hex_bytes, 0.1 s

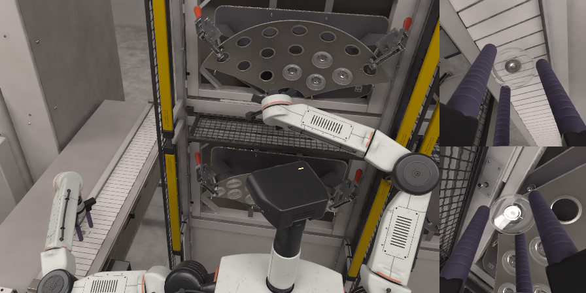R 201 655 1166, 11 40 91, -95 -24 22, 63. L -519 1156 1012, 0 100 0, -96 0 28, 64. Camera 1236, 1 59 81, 100 -2 0

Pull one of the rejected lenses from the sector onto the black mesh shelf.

8477BE81185C8D782B989800800800800800800989
